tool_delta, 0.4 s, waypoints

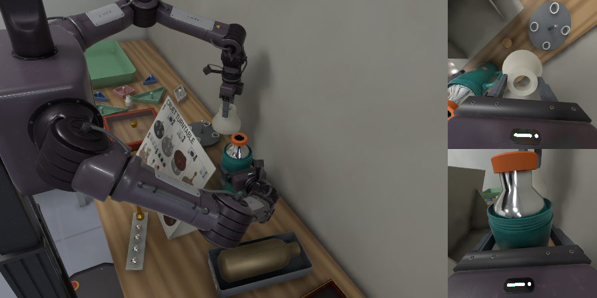R 102 776 849, -39 17 91, 92 0 39, 103. L 68 676 1037, 0 100 0, 28 0 96, 63. Base. Camera 1697, 5 64 76, 100 -8 0

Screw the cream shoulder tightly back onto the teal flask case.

R500500500500500500490 L493486415500500500490 B500500500
